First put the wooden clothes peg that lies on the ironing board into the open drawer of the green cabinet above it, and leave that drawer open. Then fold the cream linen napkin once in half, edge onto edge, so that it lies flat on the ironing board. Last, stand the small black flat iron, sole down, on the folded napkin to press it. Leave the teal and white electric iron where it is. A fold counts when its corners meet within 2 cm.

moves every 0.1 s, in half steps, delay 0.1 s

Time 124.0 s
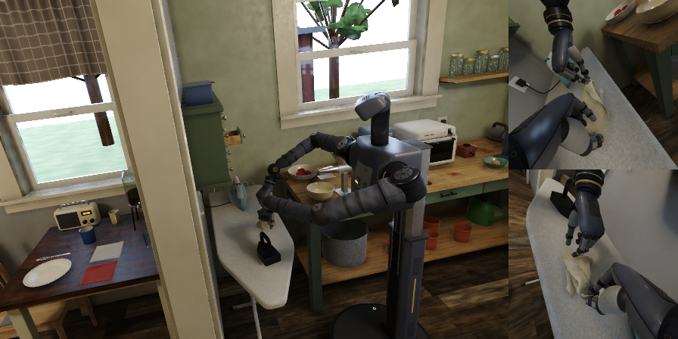C521 R499712656500600500434500425000t514541625i516554626m507545563r490543556l478542551e580634704 L501718621499600507524507403015t515474624i515432626m507456574r490460566l479461559e553659533

hold
Li499501500
L500500500
Li500501500
hold
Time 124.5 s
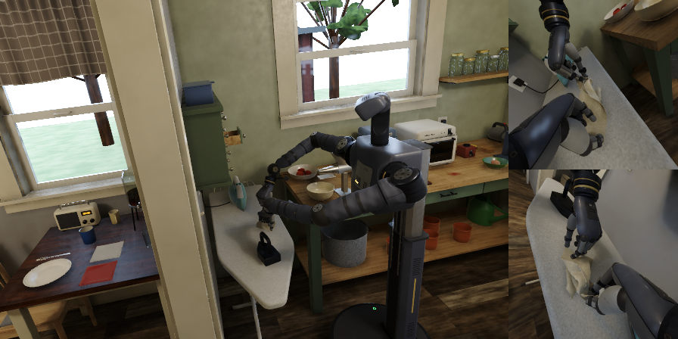C521 R499712656500600500434500425000t514541625i516554626m507545563r490543556l478542551e580634704 L501720621499600507524507403014t515474624i515433626m507456574r490460566l479461559e554660533

hold
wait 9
L500500500499494506500
L500502500500486511500
L501504498500484511500
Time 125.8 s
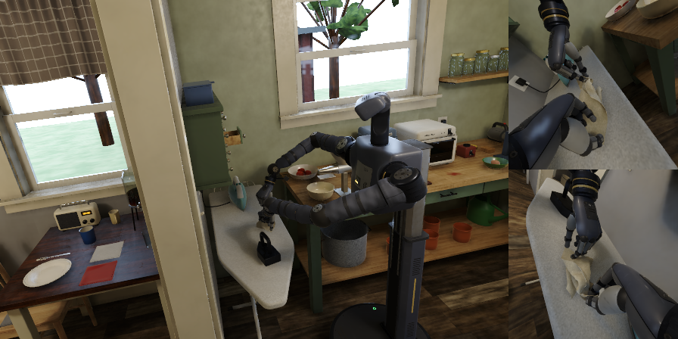C521 R499712656500600500434500425000t514541625i516554626m507545563r490543556l478542551e580634704 L500720621496600506526507404014t515474624i515433626m507456574r490460566l479461559e554660532

L502506501499486508500e495492487
L500510500
L500514500
Lt500499500
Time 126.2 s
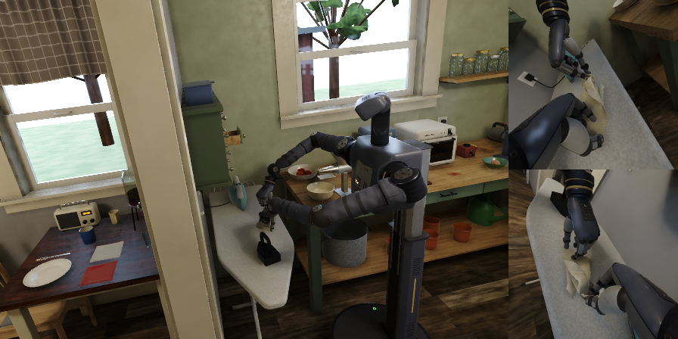C521 R499712656500600500434500425000t514541625i516554626m507545563r490543556l478542551e580634704 L500721621490599505534508406015t515474624i515433626m507456574r490460566l479461559e553659529

hold
hold
hold
L500512500502500501500t501499501
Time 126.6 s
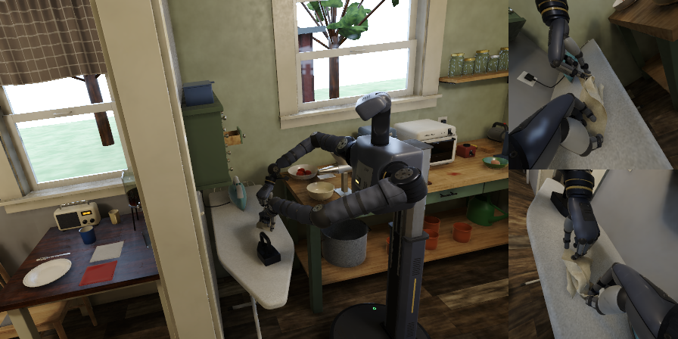C521 R499712655500600500434500425000t514541625i516554626m507545563r490543556l478542551e580634704 L500721621490599505534508406014t514474624i515433626m507456574r490460566l479461559e553659530

hold
hold
Lt502499500
Lt501493500i500506500
hold
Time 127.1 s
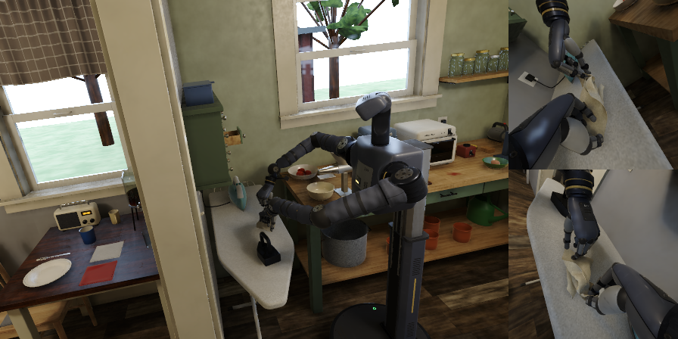C521 R499712655500600500434500425000t514541625i516554626m507545563r490543556l478542551e580634704 L500721621490599506534509406014t514473625i515433626m507456574r490460566l479461559e553659529

Li501507500
Lt501491499i501507500
Lt501491499i501507500
Lt501491499i501507500
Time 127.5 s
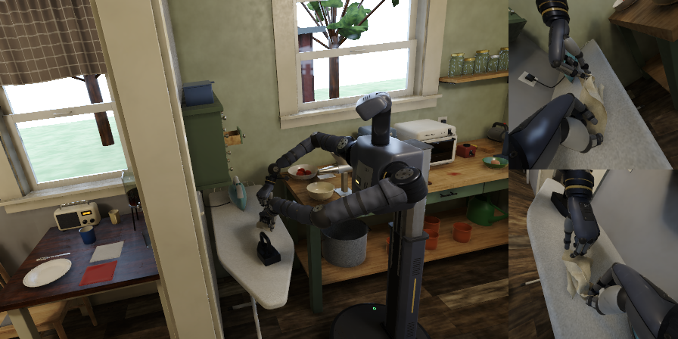C521 R499712655500600500434500425000t514541625i516554626m507545563r490543556l478542551e580634704 L501721621490599505534508406008t514472625i516440626m507456574r490460566l479461559e553659529

Lt501491499i501507499
Lt501491499i501507499
Lt501491499i500506498
Lt501492499i500504499
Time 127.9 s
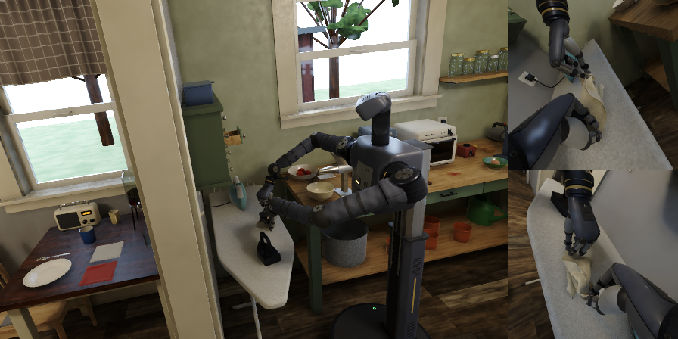C521 R499712655500600500434500425000t514541625i516554626m507545563r490543556l478542551e580634704 L500721621490599505534509406000t514465625i517449626m507456574r490460566l479461559e553659529

Lt501492499
Lt501490499
hold
Lt501490499
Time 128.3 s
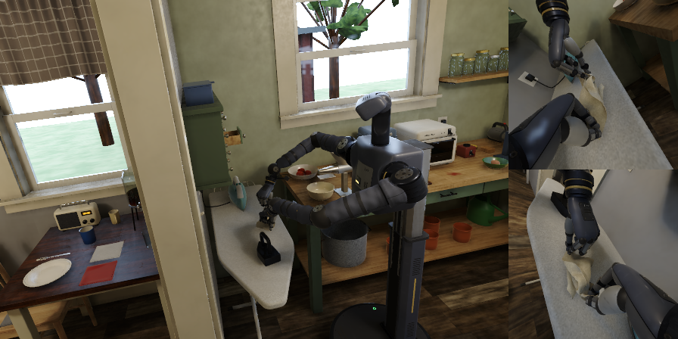C521 R499712655500600500434500425000t514541625i516554626m507545563r490543556l478542551e580634704 L501721621490599506534509406000t513463626i517451625m507456574r490460566l479461559e553659529

Lt502490497i501506498m500500499r500500499
Lt502485495i502512495m500500497r500500497l500499498
Lt503483494i503513495l501500497
Li502512495m500500497r500500497l501499497
